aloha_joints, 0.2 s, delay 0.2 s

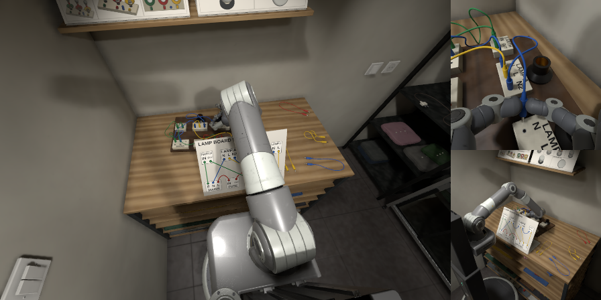R joints -8 69 -26 80 79 81 -69, 787 96 78, 40 73 -56, 88 -48 0, 3, tips 0 -17 158, 30 117 164, 0 10 160, -30 125 157. Torso joints 838. Base. Head -9 55. Camera 11 145 877, 56 -9 -82, -16 -99 0
[-0.134, 1.199, -0.460, 1.397, 1.382, 1.409, -1.201, 0.02, 0.000, -0.017, 0.158, 0.030, 0.117, 0.164, 0.000, 0.010, 0.160, -0.030, 0.125, 0.157, 0.838, 0.000, 0.000, 0.000, -0.163, 0.961]

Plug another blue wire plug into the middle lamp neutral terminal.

[-0.118, 1.225, -0.456, 1.377, 1.380, 1.406, -1.210, 0.00, 0.000, -0.009, 0.154, 0.030, 0.121, 0.160, 0.000, -0.003, 0.153, -0.030, 0.125, 0.156, 0.838, 0.000, 0.000, 0.000, -0.162, 0.961]
